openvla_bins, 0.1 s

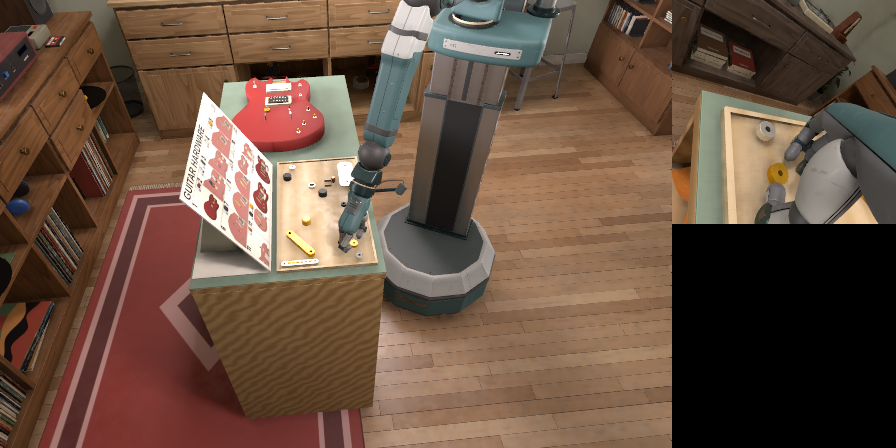R 44 51 1144, 3 69 72, -58 60 -55, 17, tips 17 24 106, 17 69 108, 7 43 74. Base. Camera 1728, -2 -69 -72

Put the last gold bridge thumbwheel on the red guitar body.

128 129 129 128 128 128 46 128 128 128 128 128 128 128 128 128 128 128 128
